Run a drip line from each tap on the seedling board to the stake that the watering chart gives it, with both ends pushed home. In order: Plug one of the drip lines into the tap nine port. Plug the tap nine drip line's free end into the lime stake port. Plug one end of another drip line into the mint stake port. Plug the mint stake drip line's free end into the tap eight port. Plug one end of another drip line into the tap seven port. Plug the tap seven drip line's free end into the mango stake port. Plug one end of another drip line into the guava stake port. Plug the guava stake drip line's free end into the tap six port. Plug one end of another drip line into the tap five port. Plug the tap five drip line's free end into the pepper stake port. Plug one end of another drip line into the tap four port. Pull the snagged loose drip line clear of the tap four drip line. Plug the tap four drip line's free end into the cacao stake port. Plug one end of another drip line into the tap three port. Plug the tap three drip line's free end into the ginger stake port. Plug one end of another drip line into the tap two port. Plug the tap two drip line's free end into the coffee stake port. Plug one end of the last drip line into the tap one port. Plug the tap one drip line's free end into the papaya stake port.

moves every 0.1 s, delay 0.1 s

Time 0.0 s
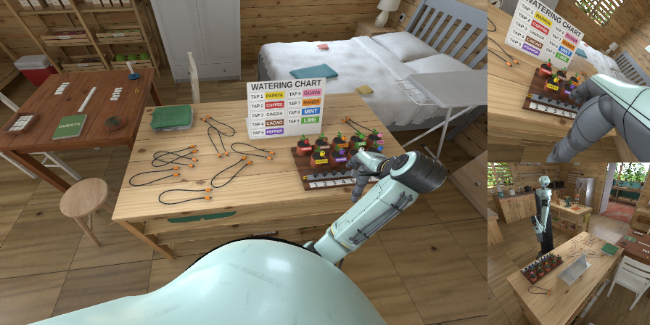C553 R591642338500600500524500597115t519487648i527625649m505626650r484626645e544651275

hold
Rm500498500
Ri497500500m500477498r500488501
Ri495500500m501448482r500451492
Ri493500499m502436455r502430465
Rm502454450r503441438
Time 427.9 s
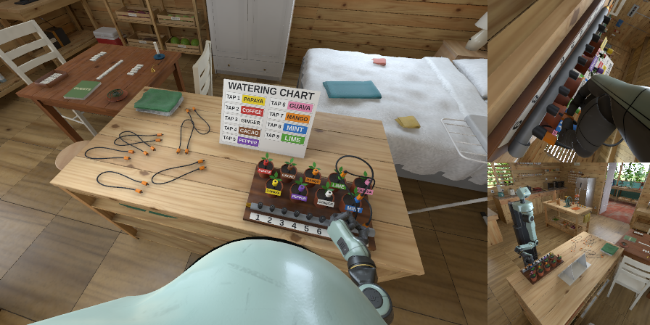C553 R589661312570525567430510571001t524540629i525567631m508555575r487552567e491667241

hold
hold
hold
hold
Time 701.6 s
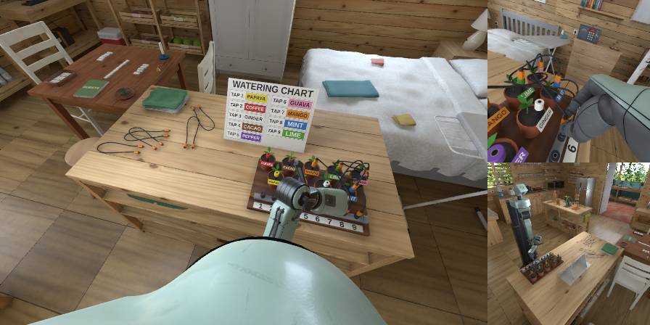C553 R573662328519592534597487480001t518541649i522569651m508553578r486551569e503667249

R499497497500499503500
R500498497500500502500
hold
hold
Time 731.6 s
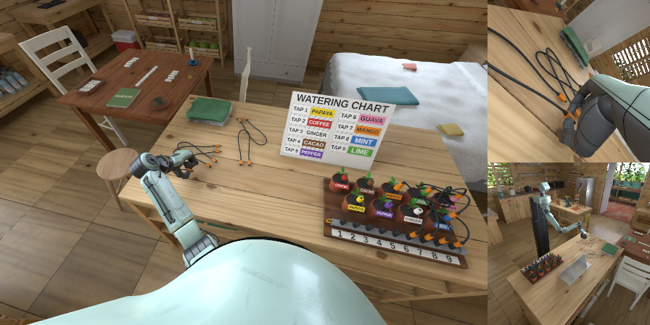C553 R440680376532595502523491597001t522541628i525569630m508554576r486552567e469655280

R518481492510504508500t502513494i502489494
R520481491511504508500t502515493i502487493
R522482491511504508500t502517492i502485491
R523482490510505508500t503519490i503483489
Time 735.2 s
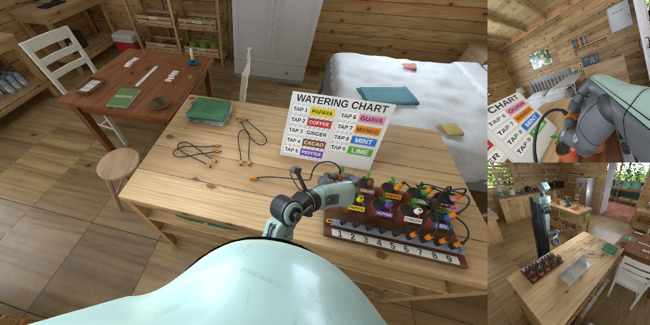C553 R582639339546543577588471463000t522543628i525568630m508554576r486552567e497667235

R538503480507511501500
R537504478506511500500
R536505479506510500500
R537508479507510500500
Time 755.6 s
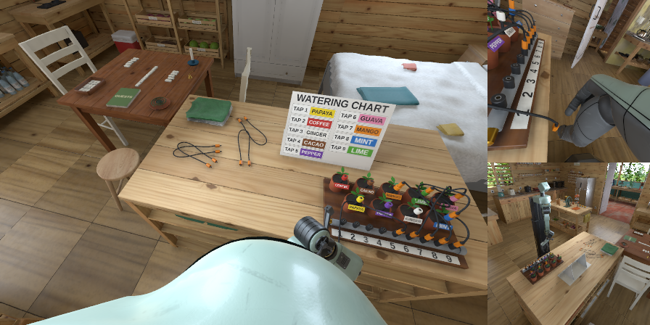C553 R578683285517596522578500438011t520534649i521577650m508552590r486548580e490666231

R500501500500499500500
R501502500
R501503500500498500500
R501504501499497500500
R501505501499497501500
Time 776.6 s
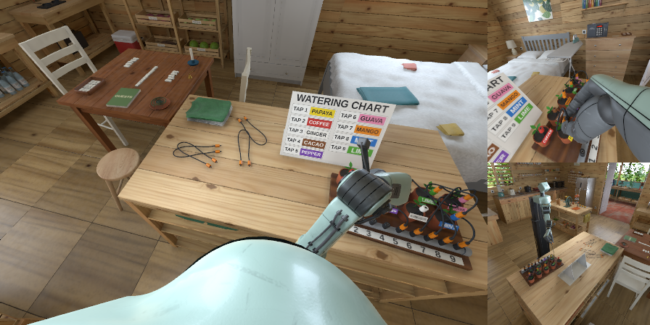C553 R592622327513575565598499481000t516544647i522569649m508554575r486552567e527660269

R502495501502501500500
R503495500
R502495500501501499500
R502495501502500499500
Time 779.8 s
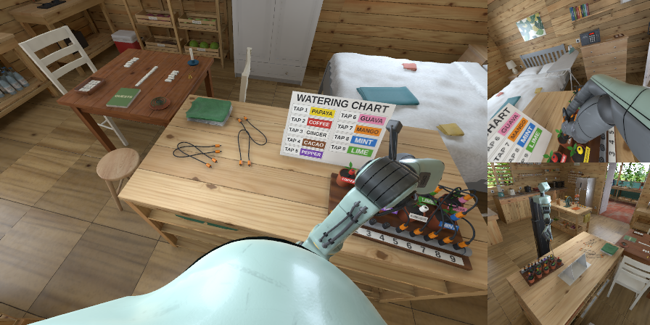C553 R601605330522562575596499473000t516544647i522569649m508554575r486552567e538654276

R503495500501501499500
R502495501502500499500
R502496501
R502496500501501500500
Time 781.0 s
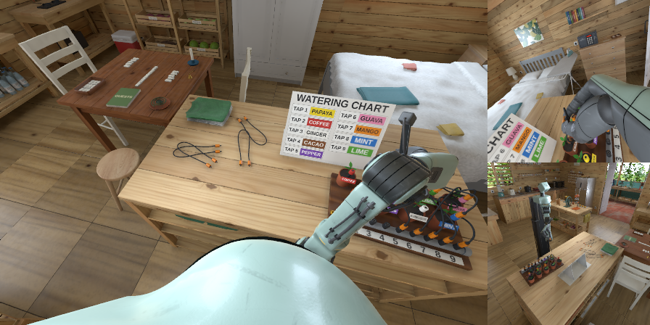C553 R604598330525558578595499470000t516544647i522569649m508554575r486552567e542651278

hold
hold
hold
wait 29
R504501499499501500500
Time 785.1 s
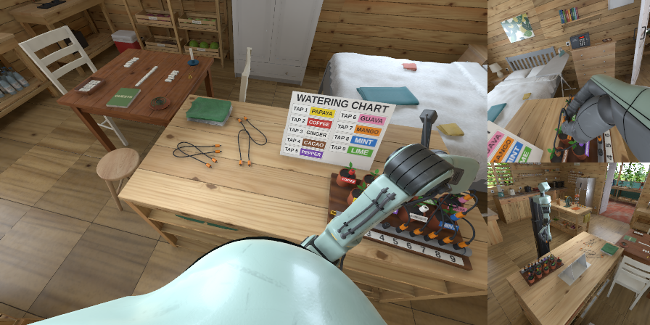C553 R618602326529566569593498462000t516544647i522569649m508554575r486552567e547649279

R522509495493504502500
R522510496493505502500
R520512497493504502500
R517514497492503503500
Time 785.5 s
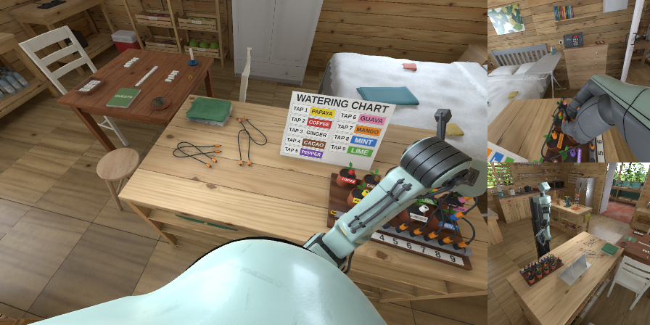C553 R628607324531574560590497457000t516544647i522569649m508554575r486552567e551646279

R515516497492503503500
R512518497492502503500
R510521498492501504500
R508522499492501504500
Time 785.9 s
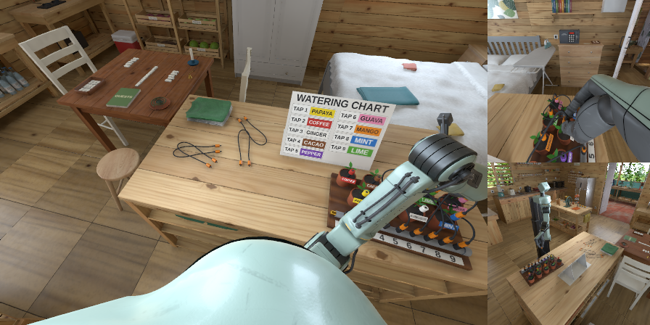C553 R634615322528582549589496455000t516544647i522569649m508554575r486552567e552645280

R506523500491501504500
R504523501491500504500
R502523503492499504500
R500523503492499504500
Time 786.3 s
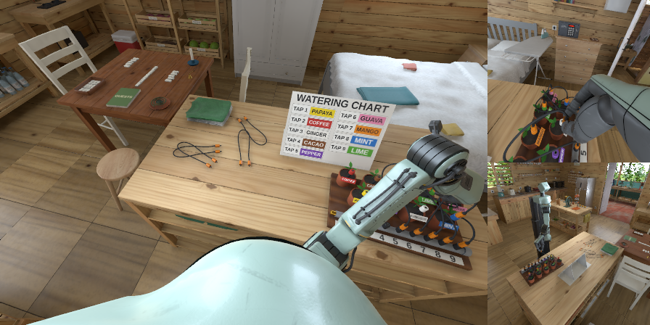C553 R636625322523590538589496455000t516544647i522569649m508554575r486552567e552645280

R498523504491499504500
R496522507491498504500
R494522509492497503500
R494519507493498502500
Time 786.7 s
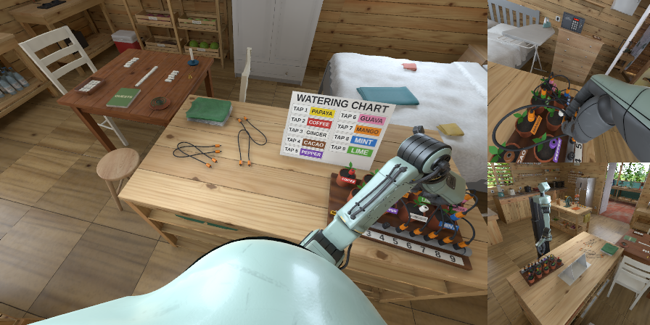C553 R635636324516595526591496458000t516544647i522569649m508554575r486552567e550646282

R495515506495498502500
R496511505496498502500
R497508503497499502500
R498504502
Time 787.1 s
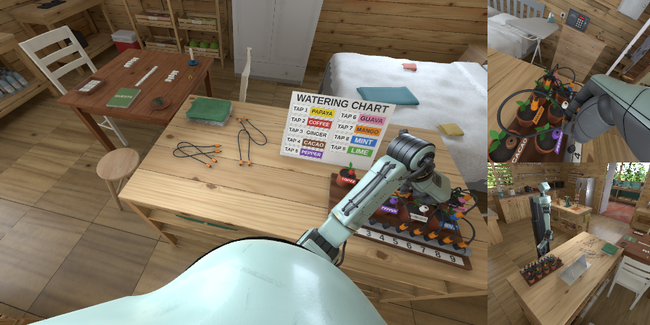C553 R633642326512597519592496461000t516544647i522569649m508554575r486552567e547646283

hold
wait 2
R500500500
R500501500501500499500
R500502499503500499500
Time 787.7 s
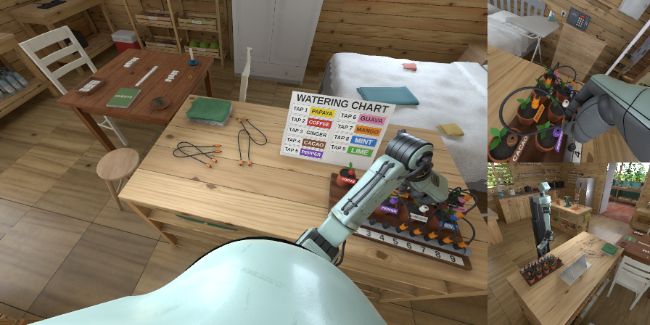C553 R632643326512598519592497461000t516544647i522569649m508554575r486552567e547646283

R499502499504500500500
R499503499504500500500
R500503499504500499500
R500503499505500499500
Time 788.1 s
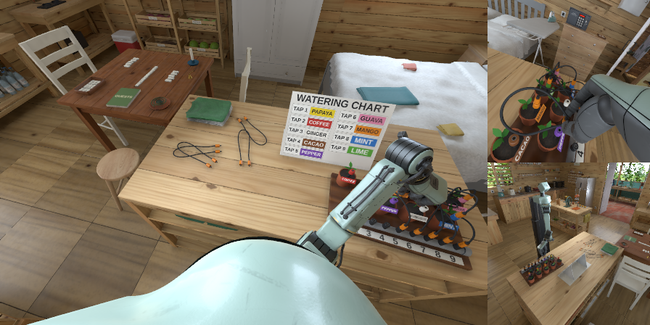C553 R632644326513596524592498461000t516544647i522569649m508554575r486552567e546648281

R500503498505500499500
R500504498505500499500
R500504499505500499500
R499504499505500499500
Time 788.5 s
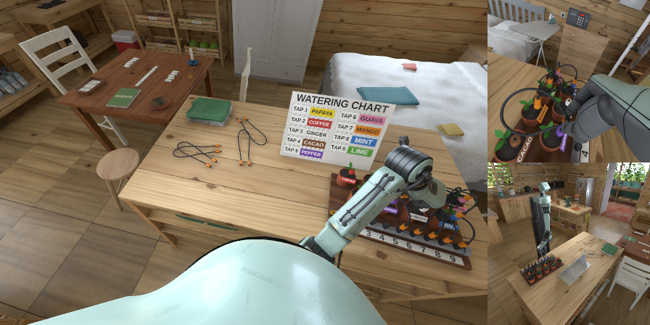C553 R632645326514594531592499461000t516544647i522569649m508554575r486552567e544650278

R499504499505500499500
R499505499
R500506500
R500505501
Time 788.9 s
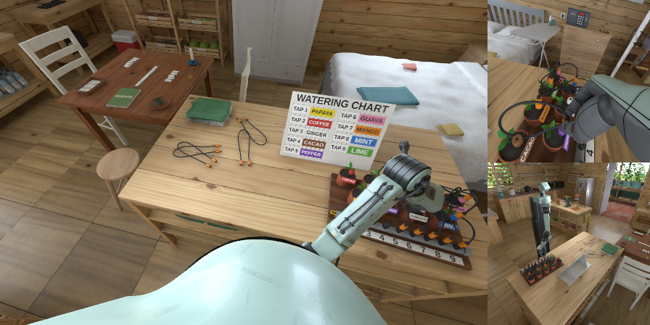C553 R632647326515592537592501461000t516544647i522569649m508554575r486552567e542653275

R500504501
R500503500
R500502499
hold
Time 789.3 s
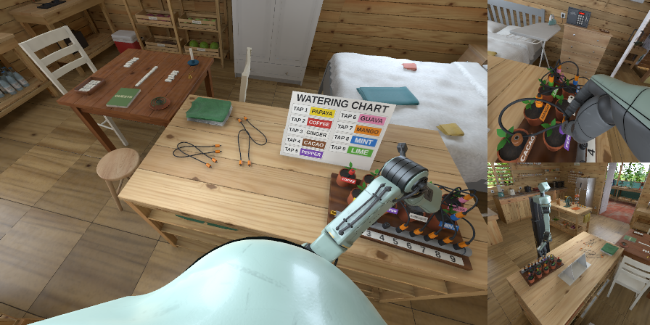C553 R632649326515592537592500461000t516544647i522569649m508554575r486552567e541653274

R500501500
hold
hold
hold
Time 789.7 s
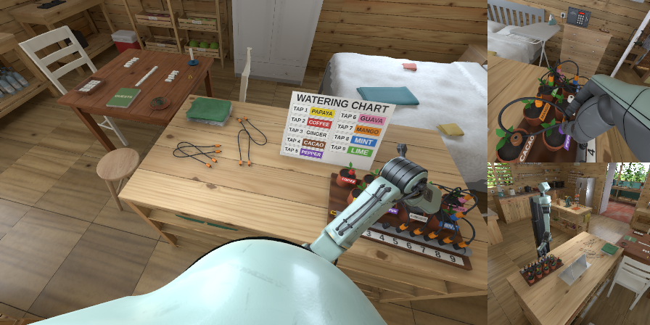C553 R632649326515592537592500461000t516544647i522569649m508554575r486552567e541653274

R499496500501501499500
R499491499502502499500
R500486499503502498500
R500482499503503497500
R501478498504505496500
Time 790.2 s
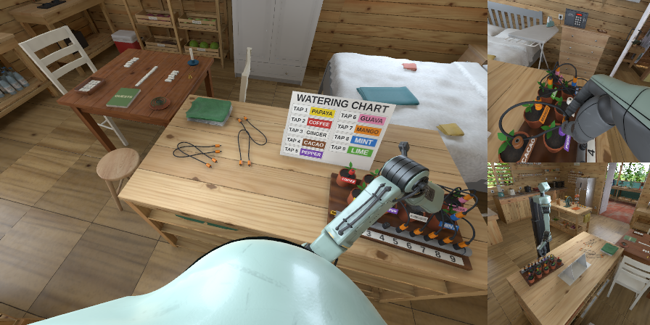C553 R632646326518590539591500459000t516544647i522569649m508554575r486552567e541653274

R501475498505505496500
R502473498505505496500
R503472497505506496500
R505473497505506497500
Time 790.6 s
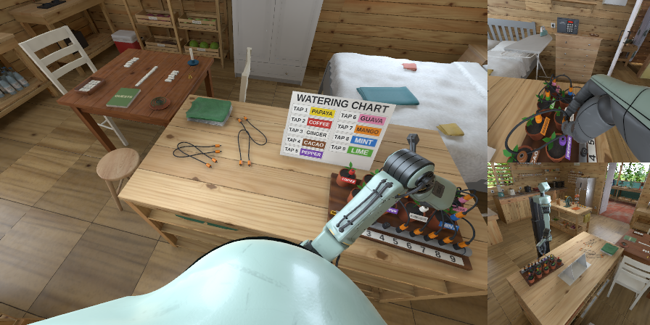C553 R633635325526586543588497452000t516544647i522569649m508554575r486552567e543651277

R507473498505506497500
R509474498505507498500
R511475497505507498500
R514477497503507498500
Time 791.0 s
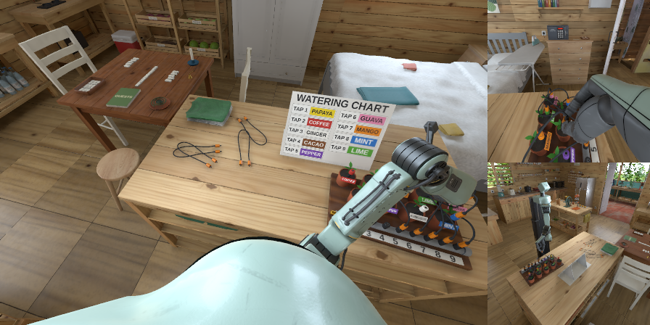C553 R636623324534581547582498443000t516544647i522569649m508554575r486552567e548647280

R517479498502507499500
R521486498501506501500
R524496497499506502500
R523507498497504503500
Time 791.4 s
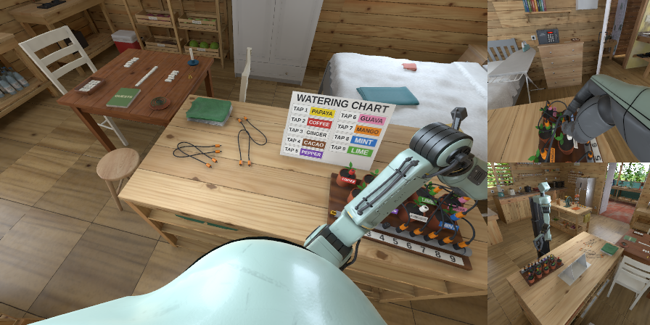C553 R644614323540579546576500435000t516544647i522569649m508554575r486552567e555641284

R521515500496503504500
R515520501496502504500
R509525501495501504500
R504527502495500504500
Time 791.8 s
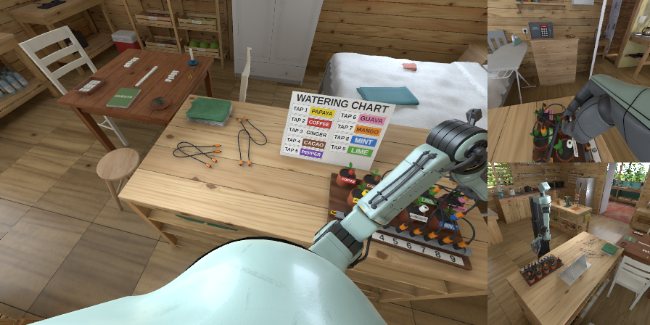C553 R653620322537584540573501431000t516544647i522569649m508554575r486552567e559637285

R500527502496499504500
R498527502496499504500
R498527502496499503500
R498523502497499503500
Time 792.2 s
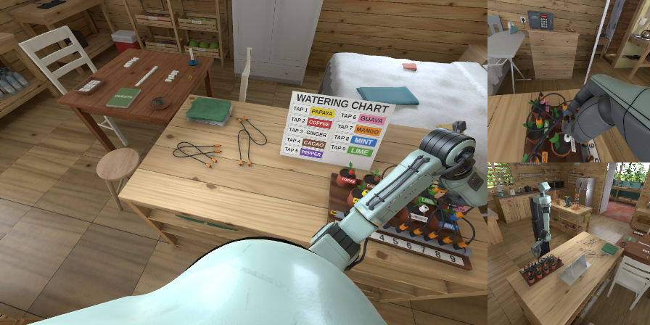C553 R653632323531589534573501432000t516544647i522569649m508554575r486552567e557639284

R498519502498499503500
R499515501498500502500
R499511501498500501500
R499505501
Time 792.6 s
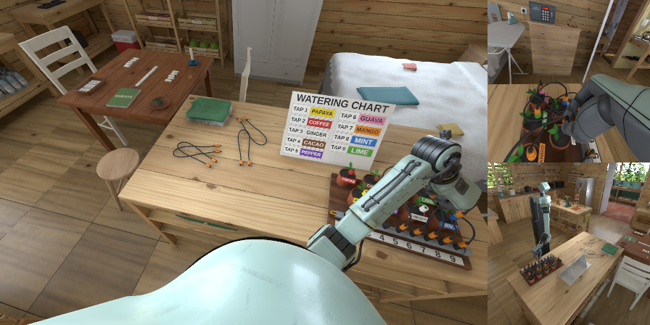C553 R653642323527591531574501432000t516544647i522569649m508554575r486552567e555641283

hold
hold
R498499500
R495499500501499500500
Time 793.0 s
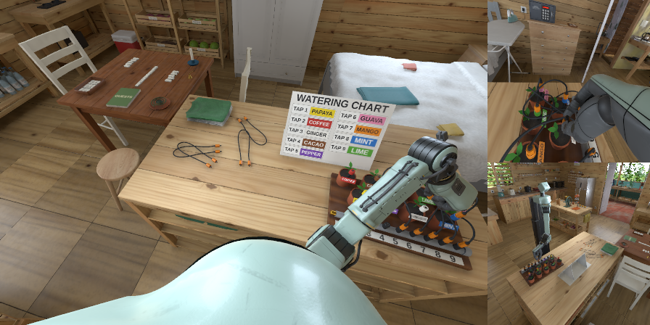C553 R652643323527592530574500433000t516544647i522569649m508554575r486552567e555641283

R491499500501498499500
R489498500501498498500
R486498500502498498500
R483497501502498498500
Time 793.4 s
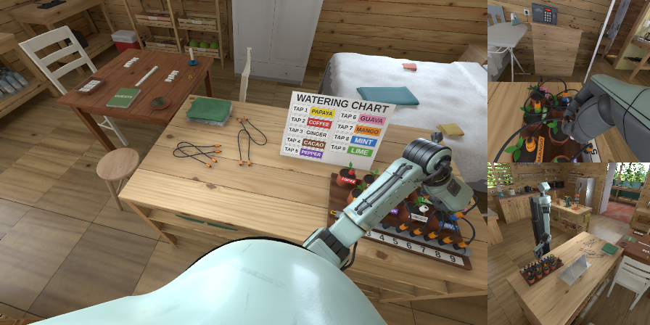C553 R648642324528591532576500435000t516544647i522569649m508554575r486552567e552643282

R482498501501498498500
R482498501501498499500
R482500500502497499500
R483500500501497499500
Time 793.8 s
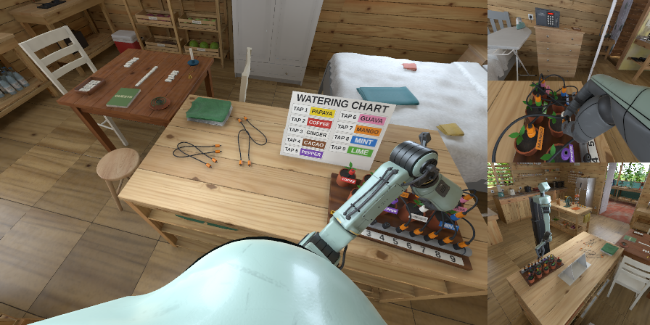C553 R641641324529589535578500437000t516544647i522569649m508554575r486552567e547647280

R483501501501497499500
R483501502501497499500
R483503501500497500500
R484504501499497501500
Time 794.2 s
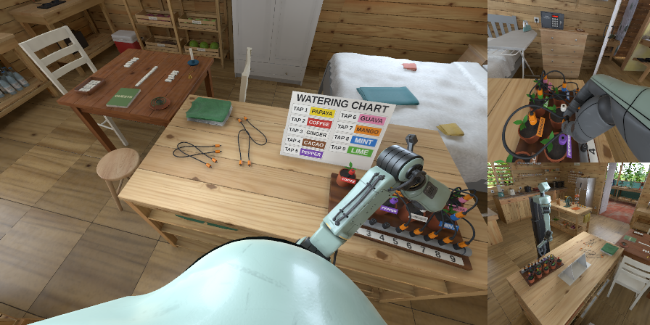C553 R633642325529588538581499441000t516544647i522569649m508554575r486552567e542651278

R487508501499498502500
R491512501498498503500
R495513501497499503500
R499511501497499503500
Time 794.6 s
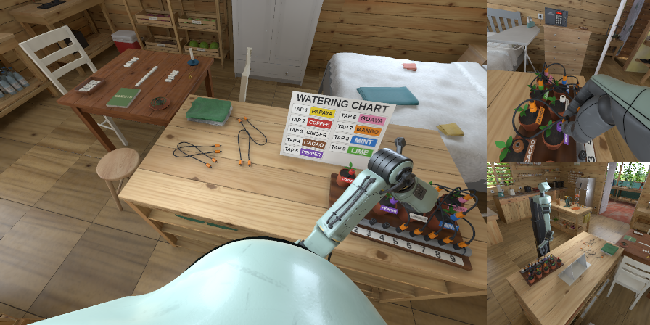C553 R628646325525590536582500443000t516544647i522569649m508554575r486552567e538654277

R501509500498499503500
R501507500499500502500
R500503500499500501500
hold
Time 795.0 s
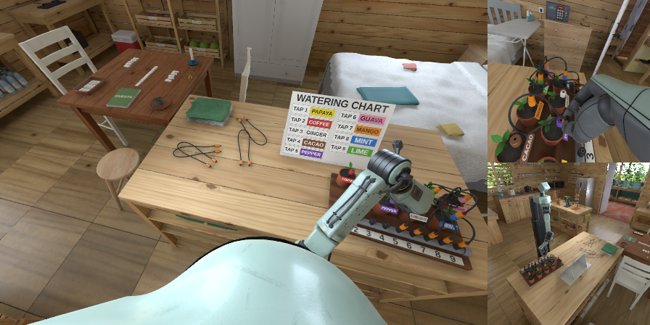C553 R628650325522591534583501444000t516544647i522569649m508554575r486552567e538654277

hold
R500500500
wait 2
R501500500
hold
R502500501
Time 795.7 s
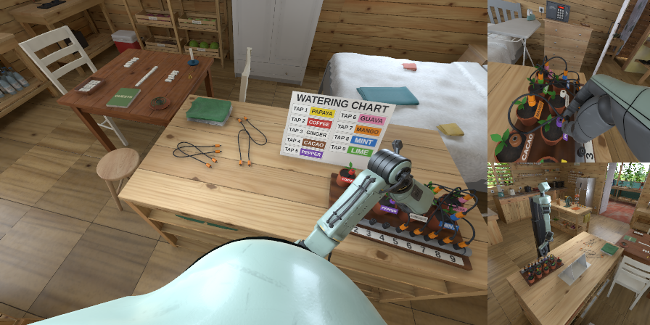C553 R628650325521592534583501444000t516544647i522569649m508554575r486552567e538654277

R503500501
R504500501
R504500501
R504500502
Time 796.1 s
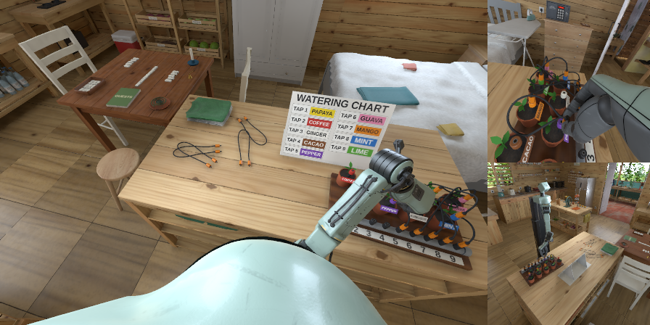C553 R629650325521592534583501444000t516544647i522569649m508554575r486552567e539653277

R505500502
R504500501
R503500501
R502500501
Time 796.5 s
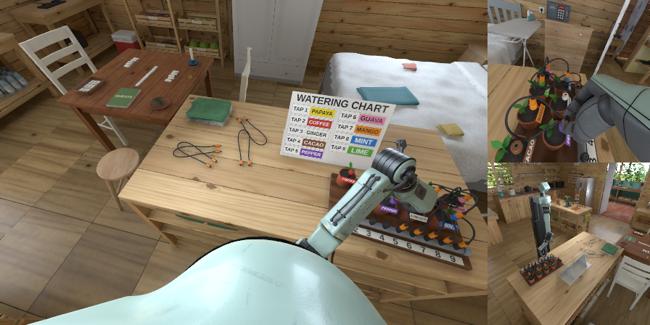C553 R631650326521592534583501444000t516544647i522569649m508554575r486552567e540652278

R501500501
hold
hold
R500500500
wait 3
R500501499
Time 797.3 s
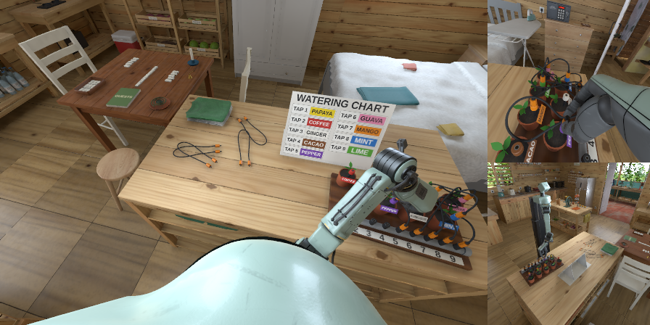C553 R632650326521592534583501444000t516544647i522569649m508554575r486552567e541652278

hold
R500501500
R500501500
R500502500
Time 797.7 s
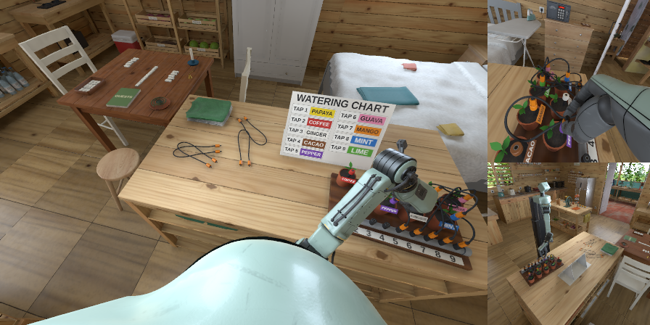C553 R632650326521592534583501444000t516544647i522569649m508554575r486552567e540652278

R500502500
R500503500
hold
R500503500
